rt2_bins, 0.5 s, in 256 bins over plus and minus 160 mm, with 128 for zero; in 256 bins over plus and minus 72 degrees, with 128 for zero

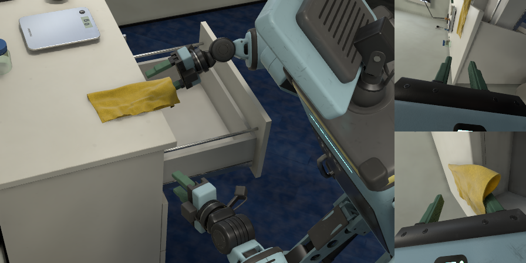R 338 -564 857, 94 0 -34, -34 0 -94, 74. L 418 -172 898, 21 -95 -21, -4 20 -98, 36. Camera 813 730 2064, -30 -64 -71, -93 37 6

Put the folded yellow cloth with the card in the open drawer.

0 127 127 133 128 128 128 116 128 128 128 128 128 128 172
